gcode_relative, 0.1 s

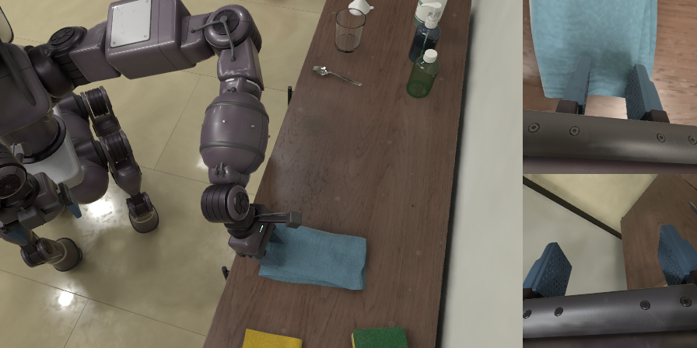R 587 75 956, 0 0 -100, 0 100 0, 94. L 797 435 832, 36 33 -87, 67 -74 0, 39. Camera 1108 295 1691, -48 20 -85, 47 88 -5

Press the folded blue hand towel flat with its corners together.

T2 G91 G1 X0.2 Y0.4 Z-3.9
